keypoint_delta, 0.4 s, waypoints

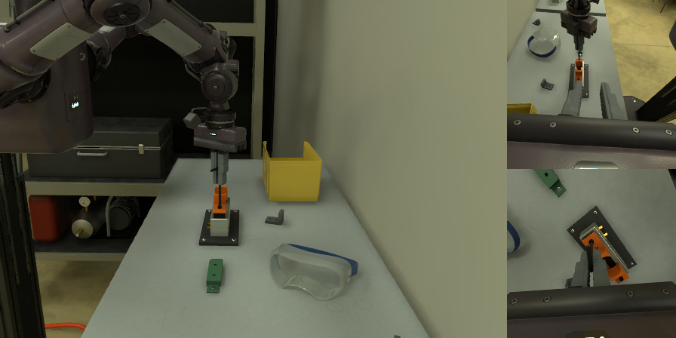R -70 312 923, 0 100 -1, -85 1 52, 4. L -102 149 1218, -5 50 -87, -100 0 5, 24. Base. Camera 460, 1 30 95, 100 -2 0

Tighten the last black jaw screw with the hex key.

R500502499494499500505499500 L500500500 B500500500
